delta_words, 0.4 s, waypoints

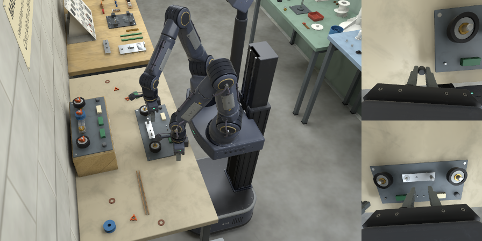R -141 1204 1206, 0 100 0, -28 0 96, 32. L -10 1258 1001, 0 100 -1, -8 1 100, 19. Camera 1304, 0 71 70, 100 0 0

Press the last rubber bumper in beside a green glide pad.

R left 7 down 5 away 103 ccw 2 open 40 L left 19 down 5 away 67 tipaway 0 close 17
